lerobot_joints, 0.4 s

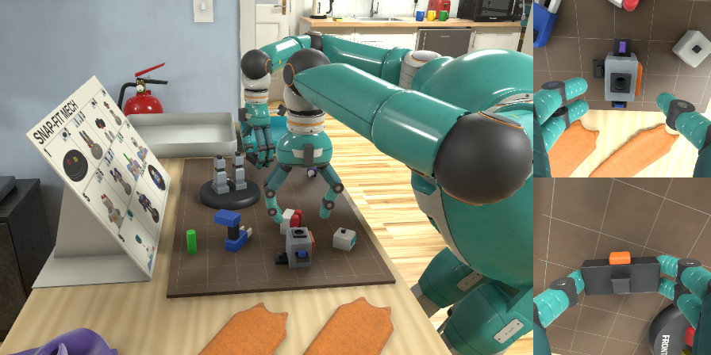R joints 111 67 -74 104 -83 88 127, 510 -173 877, 0 0 -100, -44 90 0, 61, tips 0 -40 145, 12 38 146, -12 38 147. L joints 107 83 -61 121 -76 96 -111, 433 234 937, 0 0 -100, -100 -8 0, 63, tips 0 41 145, 12 -40 147, -12 -40 147. Torso joints 377. Base. Camera 512 914 1302, -2 -91 -41, -100 2 1
{"right_j1.pos": 110.7, "right_j2.pos": 66.6, "right_j3.pos": -74.3, "right_j4.pos": 104.4, "right_j5.pos": -83.2, "right_j6.pos": 88.4, "right_j7.pos": 126.7, "right_grip.pos": 49, "right_thumb_x.pos": 0.0, "right_thumb_y.pos": -40.5, "right_thumb_z.pos": 145.1, "right_index_x.pos": 11.5, "right_index_y.pos": 38.0, "right_index_z.pos": 146.5, "right_middle_x.pos": -11.5, "right_middle_y.pos": 38.1, "right_middle_z.pos": 146.7, "left_j1.pos": 106.6, "left_j2.pos": 82.9, "left_j3.pos": -60.9, "left_j4.pos": 121.0, "left_j5.pos": -75.8, "left_j6.pos": 95.8, "left_j7.pos": -110.8, "left_grip.pos": 50, "left_thumb_x.pos": 0.0, "left_thumb_y.pos": 40.8, "left_thumb_z.pos": 145.3, "left_index_x.pos": 11.5, "left_index_y.pos": -39.6, "left_index_z.pos": 146.5, "left_middle_x.pos": -11.5, "left_middle_y.pos": -39.9, "left_middle_z.pos": 146.6, "t1.pos": 377.3, "forward.pos": 0.0, "left.pos": 0.0, "turn_left.pos": 0.0}

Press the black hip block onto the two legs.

{"right_j1.pos": 113.1, "right_j2.pos": 65.7, "right_j3.pos": -72.4, "right_j4.pos": 102.8, "right_j5.pos": -81.1, "right_j6.pos": 91.7, "right_j7.pos": 115.0, "right_grip.pos": 37, "right_thumb_x.pos": 0.0, "right_thumb_y.pos": -6.6, "right_thumb_z.pos": 135.6, "right_index_x.pos": 11.5, "right_index_y.pos": 10.1, "right_index_z.pos": 139.6, "right_middle_x.pos": -11.5, "right_middle_y.pos": 10.1, "right_middle_z.pos": 139.7, "left_j1.pos": 106.6, "left_j2.pos": 82.9, "left_j3.pos": -60.9, "left_j4.pos": 121.0, "left_j5.pos": -75.8, "left_j6.pos": 95.8, "left_j7.pos": -110.8, "left_grip.pos": 50, "left_thumb_x.pos": 0.0, "left_thumb_y.pos": 41.1, "left_thumb_z.pos": 145.3, "left_index_x.pos": 11.5, "left_index_y.pos": -40.0, "left_index_z.pos": 146.5, "left_middle_x.pos": -11.5, "left_middle_y.pos": -40.2, "left_middle_z.pos": 146.6, "t1.pos": 377.3, "forward.pos": 0.0, "left.pos": 0.0, "turn_left.pos": 0.0}
